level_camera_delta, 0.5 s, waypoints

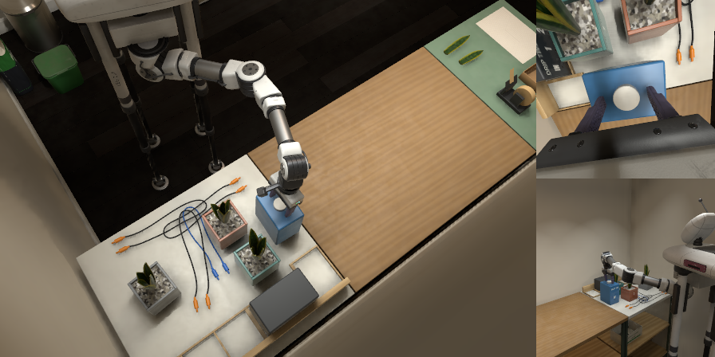R 87 1279 504, -11 99 -8, -58 0 81, 72. Base. Camera 1465, 3 91 42, 100 -4 0

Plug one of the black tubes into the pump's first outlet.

R500500500500500500462
